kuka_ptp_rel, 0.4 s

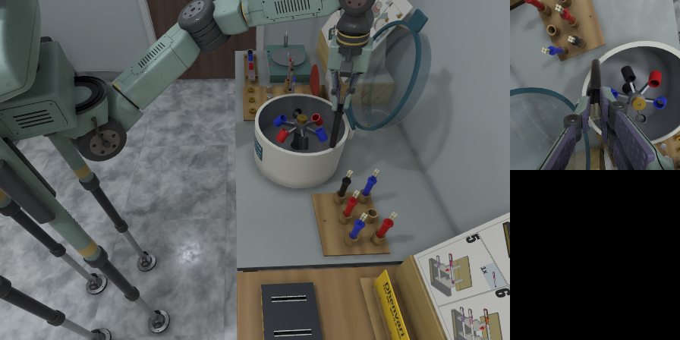R joints -22 115 79 66 72 104 81, 800 -157 286, 7 -5 -100, -76 64 -9, 12. Torso joints 608. Base. Camera 373 -624 732, 25 59 -77, 92 -38 1

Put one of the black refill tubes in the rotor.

PTP_REL {A1 -13.08, A2 -2.62, A3 -3.63, A4 6.76, A5 -5.94, A6 0.54, A7 -9.85}
GRIP(8.2)
